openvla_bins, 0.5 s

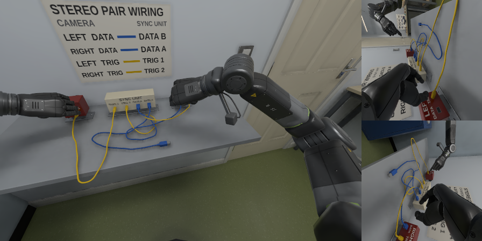R -3 -62 475, -19 8 98, -97 14 -20, 10, tips 15 29 124, 15 65 125, 6 44 74, -10 40 66, -22 39 60. L -411 -29 491, -8 1 100, -100 3 -8, 13, tips 15 -27 124, 15 -67 126, 6 -44 74, -10 -41 65, -22 -40 59. Base. Camera 396, 3 -76 -65

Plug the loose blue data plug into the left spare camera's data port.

128 128 128 128 128 128 26 128 128 128 128 128 128 128 128 128 128 128 128 128 128 128 197 143 117 127 183 175 36 128 128 128 128 128 128 128 128 128 128 128 128 128 129 129 128 128 128
